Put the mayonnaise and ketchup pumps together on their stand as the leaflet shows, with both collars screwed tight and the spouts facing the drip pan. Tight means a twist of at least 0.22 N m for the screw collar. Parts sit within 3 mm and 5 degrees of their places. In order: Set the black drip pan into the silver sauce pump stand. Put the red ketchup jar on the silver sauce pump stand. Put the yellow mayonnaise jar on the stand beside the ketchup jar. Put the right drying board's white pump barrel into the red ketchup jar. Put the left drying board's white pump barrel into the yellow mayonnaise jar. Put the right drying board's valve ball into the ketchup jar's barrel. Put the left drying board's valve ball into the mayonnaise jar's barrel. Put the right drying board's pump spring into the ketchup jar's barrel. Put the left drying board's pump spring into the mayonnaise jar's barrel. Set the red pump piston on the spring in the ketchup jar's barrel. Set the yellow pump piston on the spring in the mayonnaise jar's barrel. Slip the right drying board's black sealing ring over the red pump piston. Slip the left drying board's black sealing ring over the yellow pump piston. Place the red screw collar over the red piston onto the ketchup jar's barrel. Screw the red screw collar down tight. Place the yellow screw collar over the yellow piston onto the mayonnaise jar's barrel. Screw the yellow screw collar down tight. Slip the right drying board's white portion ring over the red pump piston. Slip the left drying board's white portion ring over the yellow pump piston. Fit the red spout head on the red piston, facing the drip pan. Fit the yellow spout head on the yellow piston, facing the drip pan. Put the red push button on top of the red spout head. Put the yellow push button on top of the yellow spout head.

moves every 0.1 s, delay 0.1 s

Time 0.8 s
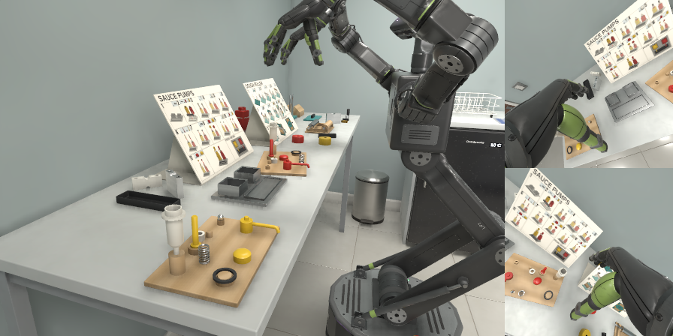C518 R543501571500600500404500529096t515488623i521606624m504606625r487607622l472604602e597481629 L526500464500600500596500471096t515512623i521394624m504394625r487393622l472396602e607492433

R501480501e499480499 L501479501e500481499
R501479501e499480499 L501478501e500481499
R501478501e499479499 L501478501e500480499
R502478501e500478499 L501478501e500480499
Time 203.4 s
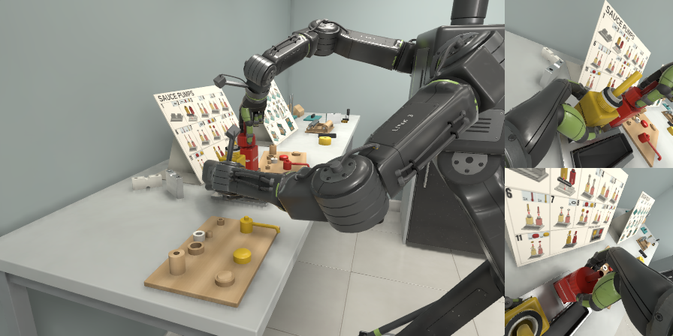C518 R497557501500600501482499598046t515515624i524577626m506575625r489543556l478542551e554486527 L487574473542533584590497456051t515486624i524420625m506420626r490457556l478458551e536546364

Rt501508499i500496499m500497499
Rt501500500i500499500m500499500
R500500501t500498500i500502500m500502500
R500499501500499500500t500496500i500504500m500504500
R500499501500495500500t500491500i500511500m500512500r500499502l500499501
R501499501500490500500t500485500i500515500m500517500r500500504l501498504
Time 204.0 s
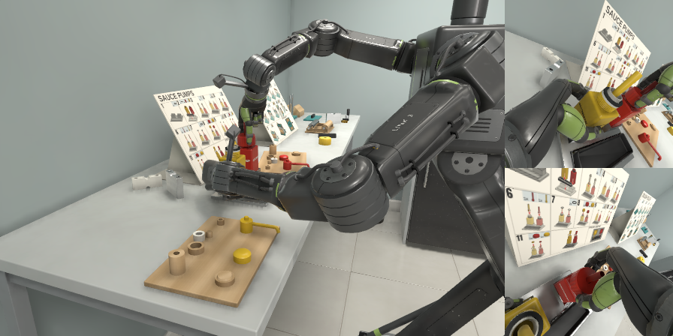C518 R497557501500600500479500598056t515511624i524582626m506581625r489543556l478542551e554486528 L486574473543532584590497456051t515486624i524420625m506420626r490457556l478458551e536546364

R502498501500484500500t500489500i500511500m500514500r500499504l500499503
R502498501500478500500t500495500m500507500r501497504l501498505
R501498501499472501500m500501500r501498504l500500503e511492519 Li498511499m501512497
R501499501499468501500r500498504l500500503
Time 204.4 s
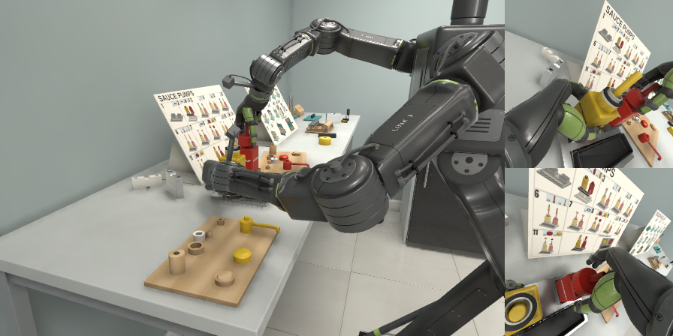C518 R496557501500600500449500586078t515500624i524593626m506594625r490540562l478540556e557484534 L486574473542532585590497456051t515486624i524420625m506420626r490457556l478458551e536546364

R502499501500466500500r500500502l500500502
R502499501500466500500r500500503l501499503
R501499501500466500500l500500501e516499525
R501499500500466500500l500499501e516500525
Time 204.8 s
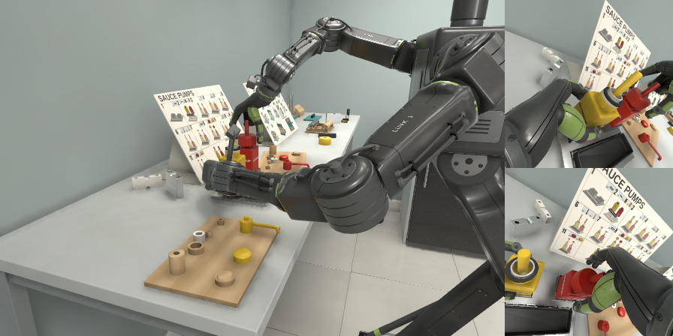C518 R496557501500600501414500551078t515500625i524593626m506593625r490540566l479540559e564483545 L486574473542533584590496456051t515486624i523420626m507420626r490457556l478458551e536547364

R502498500499466500500e516502524
R501499500499466500500e517504523
R501499501500465501500e515506520
R502499501500465501500e514507517
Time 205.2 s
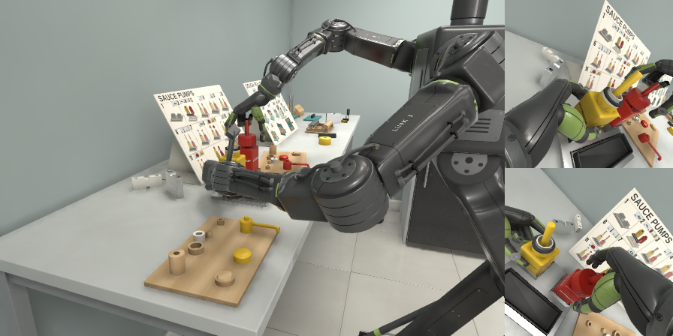C518 R496557501500600501400500501078t515500625i524593626m506593625r490540566l478539559e571484554 L486574473543533584590496456051t515486624i523420626m507420626r490457556l478458551e536546364

R502498501499467500500e511507513
R502500501499467499500e507510510
R501498500500467500500
R501499500500468501500
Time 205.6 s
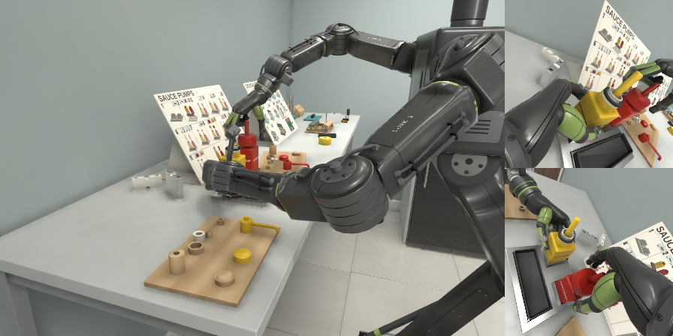C518 R497557501501600500411501454078t515500625i524593626m506593625r490540566l478539559e575487559 L487574473542533584590497456051t515486624i523420626m507420626r490457556l478458551e536547364

R501499500500468501500
R501499500500466500500
R502499500500465500500
R502499499500465500500
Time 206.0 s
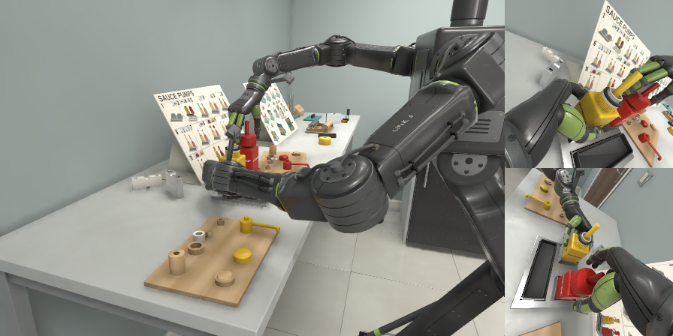C518 R496557501500600500443500418078t515500625i524593626m506593625r490540566l478539559e573499560 L486574473542533584590496456051t515486624i523420626m507420626r490457556l478458551e536547364

R502500499500464500500e484517484
R502500499500464500500e481512479
R501499500500465501500e478510475
R501499500500466500500e476508470
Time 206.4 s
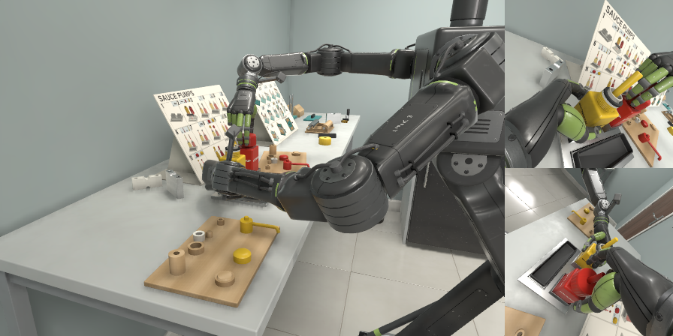C518 R497557501500600500492500400078t515500625i524593626m506593625r490540566l478539559e565505552 L486574473543533584590496456051t515486624i523420626m507420626r490457556l478458551e536546364

R501499500500469500500e477505468
R501499500500473500500t500502500i500499500m500497500e480503469
R502499500501479500500t500504500i500496500m500495500
R502499500501485500500t500507500i500494500m500495500
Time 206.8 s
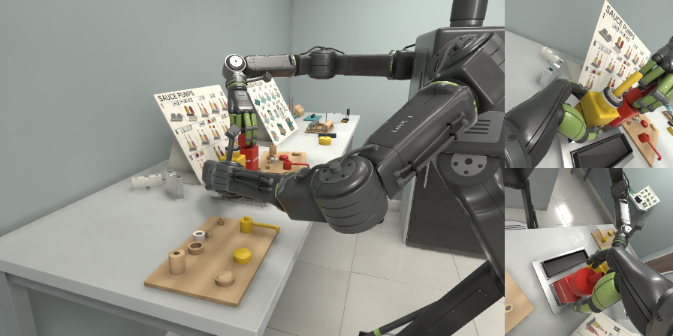C518 R497557501500600499532499405074t515502625i524592626m506591625r490540566l478539559e557506541 L486574473543532584590496456051t515486624i523420626m507420626r490457556l478458551e536547364

R501498500500492500500t500504500i500496500m500495500
R500499501500497500500t500504500i500496500m500495500
Rt500504500i500496500m500496500
Rt500501500i500501500m500499500
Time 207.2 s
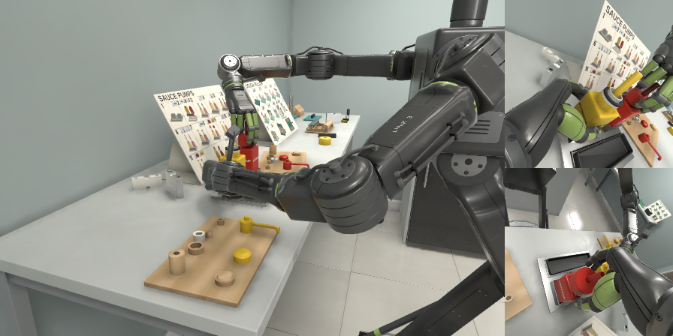C518 R496557501500600499539499408062t515508625i524585626m506585625r490540566l478539559e556506537 L486574473543533584590496456051t515486624i523420626m507420626r490457556l478458551e536547364

Rt500504500i500499500m500498500r500500499
Rt500506500i500493500m500493500r500501500 Li500510499m499513497
Rt500511500i500489500m500488500
Rt500511500i500489500m500488500
Rt500510500i500493500m500495500
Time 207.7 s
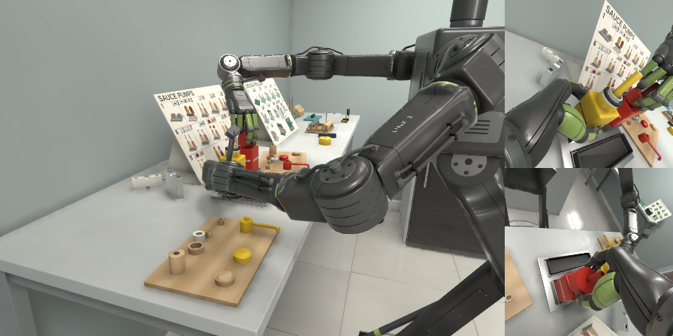C518 R496557501500600499539499408048t515515625i524578626m506576626r490541566l478539559e556506537 L486574473543533584590496456051t515486624i524420626m507420626r490457556l478458551e536547364

Rt500503499i500499499m500500499
Rt501509498i499497499m500497498r500500497l501501498
Rt501514498i499494499m500494498
Ri499493499l501501497
R502499500t501514498i499491499m500492498r500500497
Rt501514498l500500498
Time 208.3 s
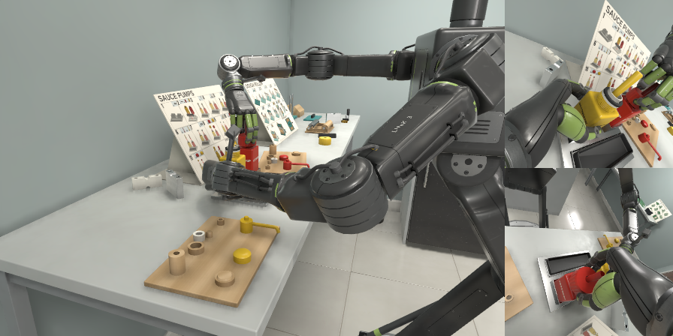C518 R496557501500600500539499408046t515516624i524578625m506576625r490541562l479540556e556506538 L486574473543533584590496456051t515486624i524420626m507420626r490457556l478458551e536547364

Rr500500497l500500498
Rr499500497l500500498
hold
R502499500500502500500m500493499r500501497l500501498
R502499500500504500500
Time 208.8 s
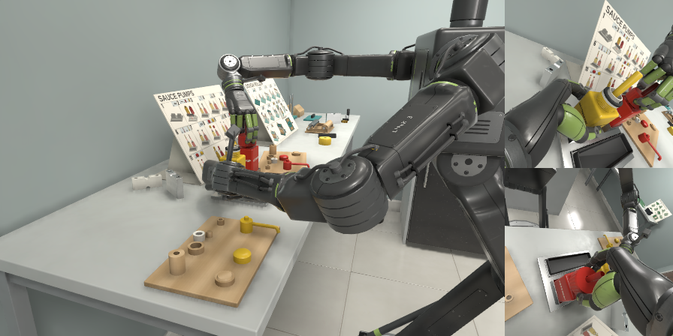C518 R496557501500600500538499407046t515516624i524578625m506576625r490541559l479540554e556506538 L486574473543533584590496456051t515486624i524420626m507420626r490457556l478458551e536547364

R502499501500507500500
R502499501500511500500r500501498l500501498
R502499501500514501500
R502499501500517501500
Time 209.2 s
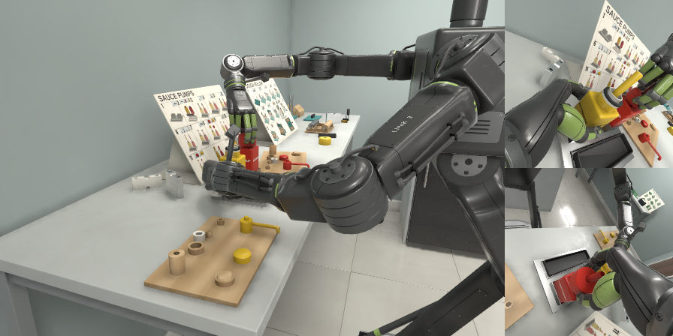C518 R496557501500600500524500403046t515516624i524578625m506576625r490542556l478542551e559506543 L486574473543532584590496456051t515486624i524420626m507420626r490457556l478458551e536547364

R502499501500518500500e511497517
R501499501500519500500
R501499501500519500500
R502500500500518500500
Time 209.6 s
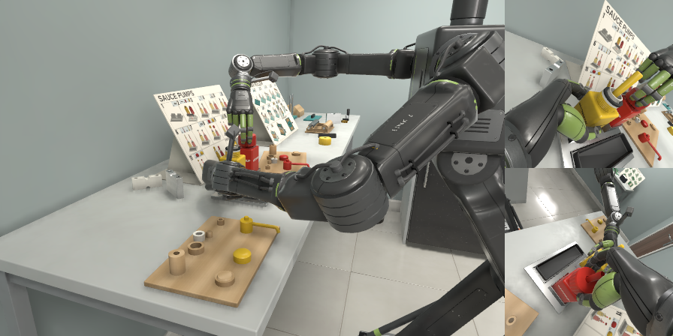C518 R496557501500600500496500400046t515516624i524578625m506576625r490542556l478542551e564505551 L486574473543533584590497456051t515486624i524420626m507420626r490457556l478458551e536546364

R502500500500518501500
R502500500500518501500
R502500500499518500500e510494511
R502499500499519500500e508491509
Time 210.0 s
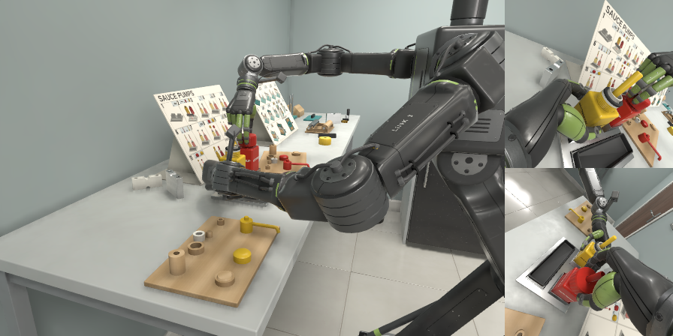C518 R496557502500600500470500405046t514516624i524578625m506576625r490542556l478542551e569503557 L487574473543533584590496456051t515486624i524420626m507420626r490457556l478458551e536546364

R502499500500519500500
R502499500500518500500
R502499500500518500500
R502499500501519500500t503515498r499501500
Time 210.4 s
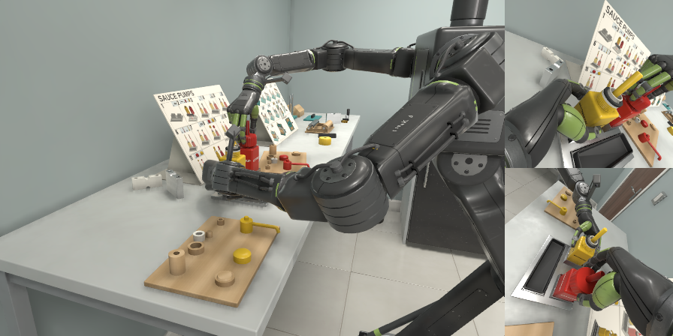C518 R496557502500600500445500417046t514516624i524577625m506576625r490542556l478542551e573499560 L486574473543533584590497456051t515486624i524420626m507420626r490457556l478458551e536547364

R502499500501519500500
R502499500500519500500e503484500
R502499500500519500500e502482499
R502499500500518500500e501482497
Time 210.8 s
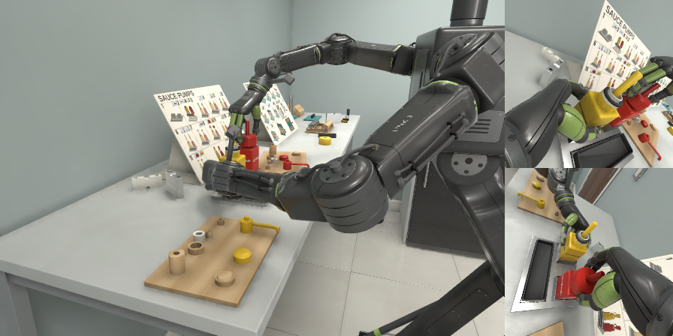C518 R496557502500600500424500435046t515516624i524578625m506576625r490543556l478542551e575492561 L487574473543533584590496456051t515486624i524420626m507420626r490457556l478458551e536546364

R502499500500518500500
R502500500500519500500 Lt503479496m499513497
R502499499500517500500
R502499499500515500500
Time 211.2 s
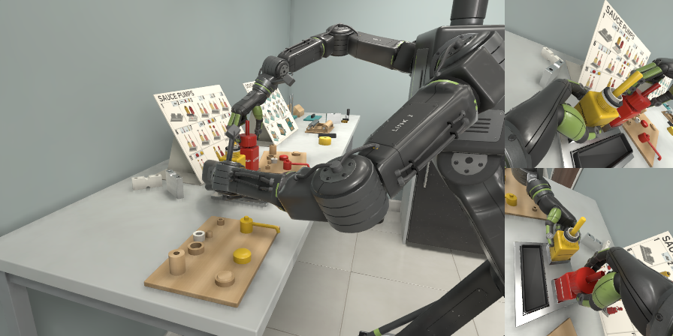C518 R497557502500600500410500457046t515516624i524578625m506576625r490543556l478542551e575485559 L486574473543533584590497456051t515486624i524420626m507420626r490457556l478458551e536546364

R502500499500511500500
R502500500500508500500
R502500500500505500500e498496496
hold
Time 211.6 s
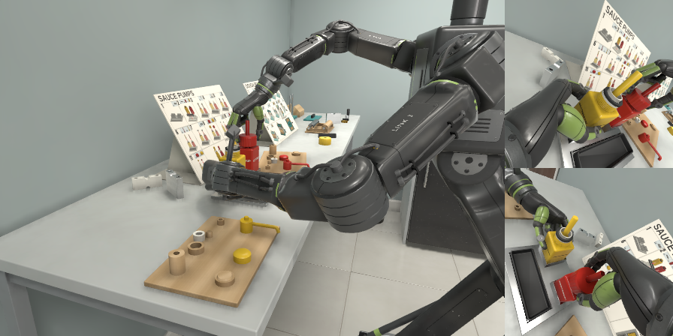C518 R497557502499600500405499469046t515516624i524578625m506576625r490543556l478542551e574483558 L486574473542533584590497456051t515486624i524420626m506420626r490457556l478458551e536547364

hold
hold
R502499500500502500500t504515498m500493498
R502499499500505500500
R501500499500509500500
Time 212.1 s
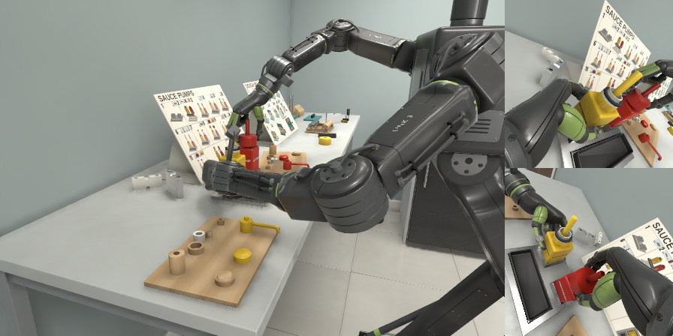C518 R497557502499600500404499471046t515515624i524578625m506576625r490543556l478542551e574483557 L486574473542533584590497456051t515486624i524420626m506420626r490457556l478458551e536547364

R501500499500511500500
R501500499500514500500
R501500499500516500500
R501500499500517500500
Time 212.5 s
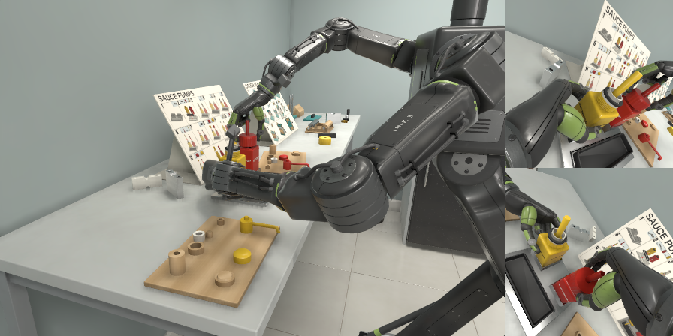C518 R497557502499600500401499489046t516515624i524577625m506575625r490543556l478542551e572482555 L486574473542533584590497456051t515486624i524420626m506420626r490457556l478458551e536547364

R502500499500518500500e492496490
R502499499500518500500
R502500499500518500500
R501500499500517500500
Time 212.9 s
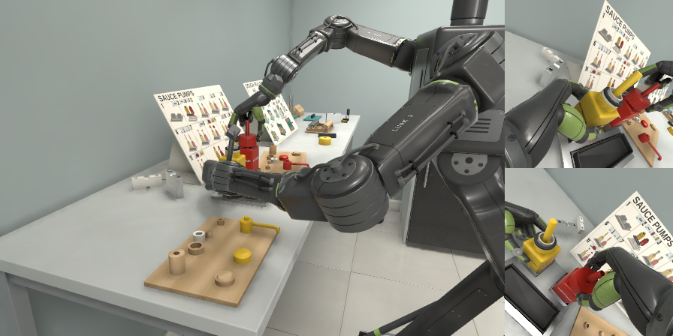C518 R497557502500600500401500515046t516515624i524578625m506575625r490543556l478542551e569480551 L486574473542533584590497456051t515486624i524420626m506420626r490457556l478458551e536547364

R502500499500517500500
R502500498500518500500
R502500498500518500500e489498484
R502500499500517500500
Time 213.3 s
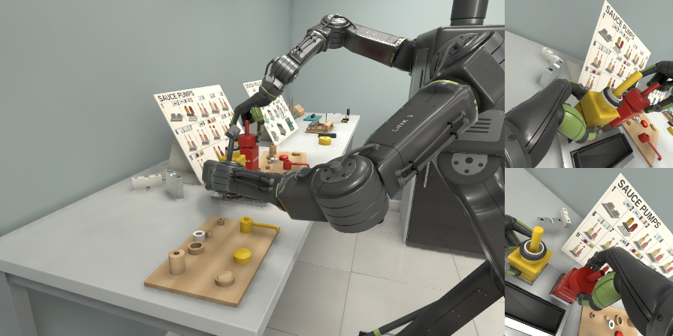C518 R497557502499600500407499537046t516515624i524578625m506575625r490543556l478542551e567480548 L486574473542533584590497456051t515486624i524420626m506420626r490457556l478458551e536547364

R501500499500517500500
R501500499500518499500
R502500499500518499500
R502500499500517500500
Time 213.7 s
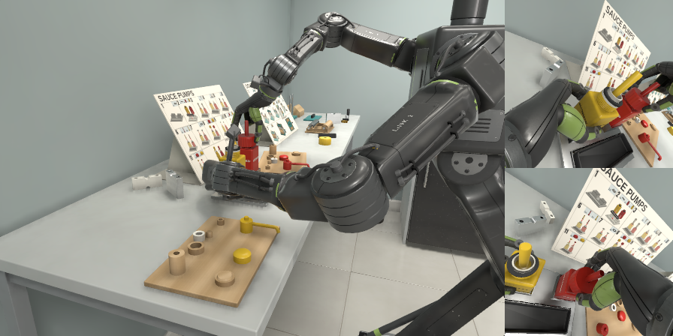C518 R497557502500600500422500562046t516515624i524578625m506575625r490543556l478542551e562480541 L486574473542533585590497456051t515486624i524420626m506420626r490457556l478458551e536546364

R501500498500517500500t501515497
R501500498500518500500
R501500499500518500500e490512489
R501500500500518500500e491513490
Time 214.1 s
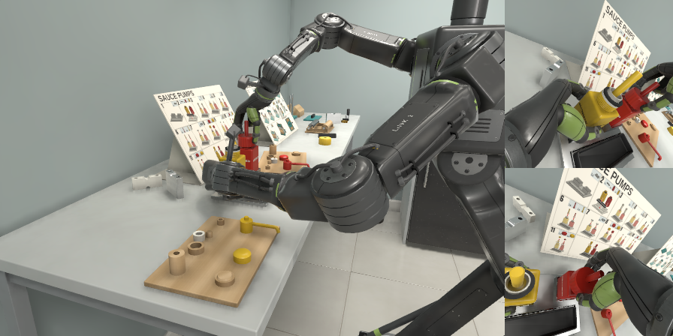C518 R497557501499600501440499580046t515516624i524577625m506576625r490543556l478542551e558482536 L486574473542533584590497456051t515486624i524420626m506420626r490457556l478458551e536546364

R501500500499518499500
R501500499499518499500
R501500499500517500500
R501500499500515500500t504515498
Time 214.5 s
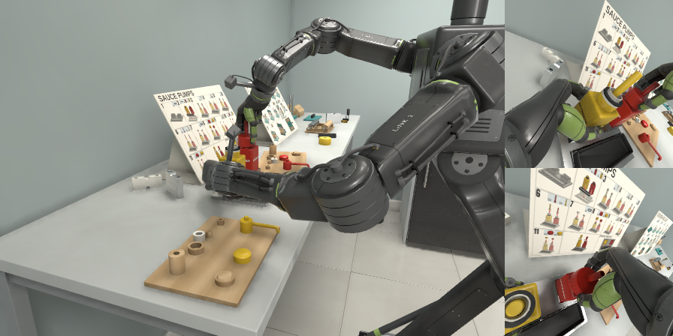C518 R497558501500600500460500592046t514516624i524577625m506576625r490543556l478542551e556485532 L486574473542533585590497456051t515486624i524420626m506420626r490457556l478458551e536546364

R501500500499513500500
R501500500499510500500
R501500500499507500500t506515498
hold
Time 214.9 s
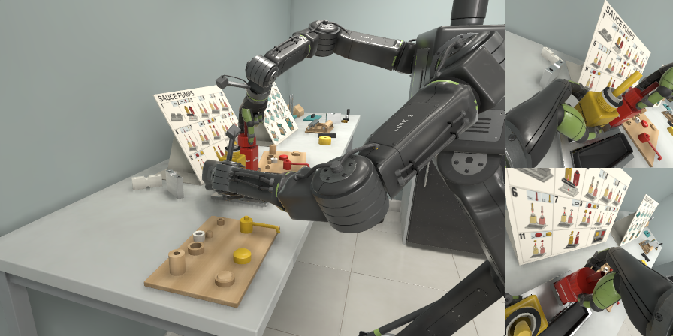C518 R497558501500600501479499598046t512516624i524577625m506576625r490543556l478542551e554487528 L486574473542533585590497456051t516486624i524420626m506420626r490457556l478458551e536546364

Lt501480497
Rt508515498m499492498
hold
Rt509518498i499491499m499491498
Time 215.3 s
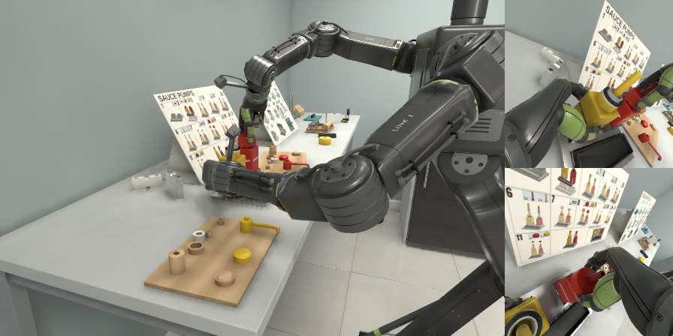C518 R497558501500600501481499598046t513516624i524577625m506576625r490543556l478542551e554487528 L486574473542532585590497456051t515486624i524420626m506420626r490457556l478458551e536546364

Rt508523496i498489498m500489497
Rt508524495i498488498
R501500500500502500500t508524495i498487498m500487497
hold
R501500500499503500500t509524495
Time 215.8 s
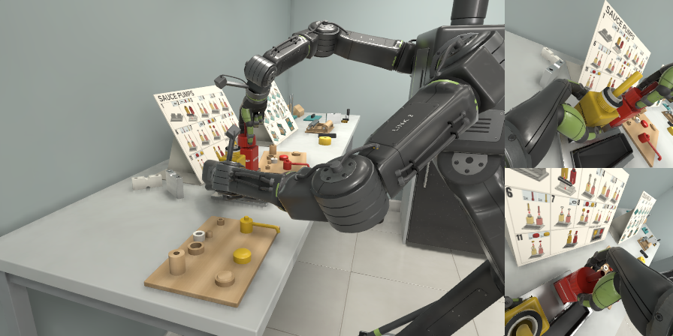C518 R497558501500600501481499598045t514516624i524577625m506576625r490543556l478542551e554487528 L486574473542533585590497456051t515486624i524420626m506420626r490457556l478458551e536546364

R501500500499504500500
R501500499500506500500
R501500499500506500500
R501500499499506500500
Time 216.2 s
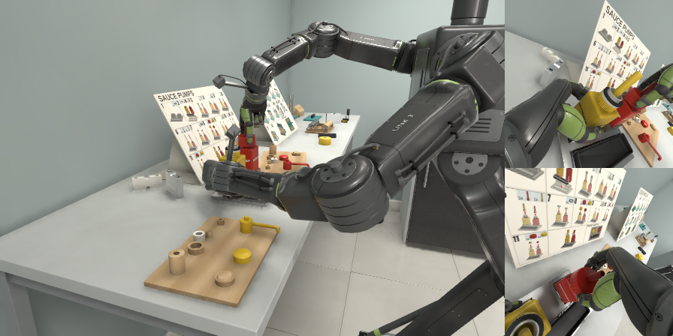C518 R497558501500600501487499599045t514516624i524577625m506576625r490543556l478542551e553488526 L486574473542533585590497456051t515486624i524420626m506420626r490457556l478458551e536546364

R501500500499507500500
R501500500499506500500
R501500500500505500500
R501500500500504500500
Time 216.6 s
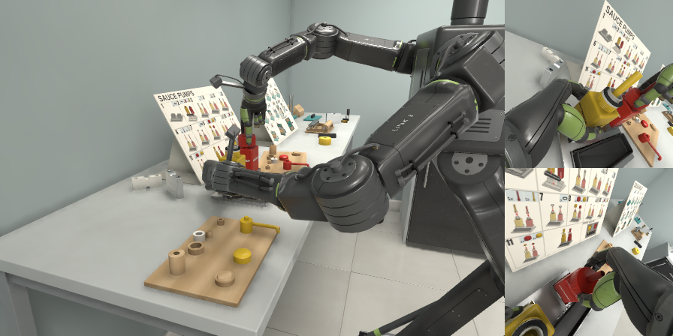C518 R497558501500600500494500600045t513516624i524577625m506576625r490543556l478542551e553489525 L486574473542533584590497456051t515486624i524420626m506420626r490457556l478458551e536546364

R501500500499504500500t511525495
hold
hold
Rt506513498i499493499m499494498
